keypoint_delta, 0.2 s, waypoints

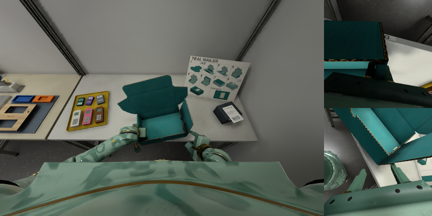R 148 591 179, -24 74 62, 23 -58 78, 70. L -134 660 259, 7 88 47, -100 6 3, 15. Base. Head 0 57. Camera 1547, 0 84 54, 100 0 0

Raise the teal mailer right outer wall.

R500500499499500501499499501 L501502500501499501492500501 B500500500
